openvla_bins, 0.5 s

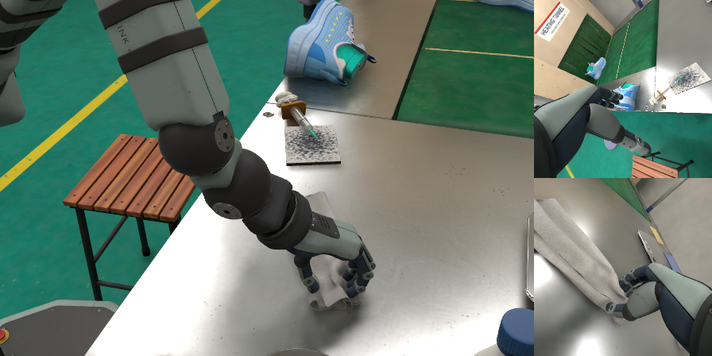R 77 122 732, 8 80 59, 98 -18 10, 31, tips 13 18 104, 18 61 105, 3 62 105, -10 57 102. L -94 -295 946, 4 81 58, -90 28 -32, 81, tips 13 10 103, 18 -89 104, 3 -89 105, -11 -90 102. Camera 543, -5 -81 -58

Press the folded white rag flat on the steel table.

133 127 128 128 128 128 186 128 115 128 128 138 128 128 138 128 128 142 128 128 128 128 128 128 128 255 128 128 128 128 128 128 128 128 128 128 128 128
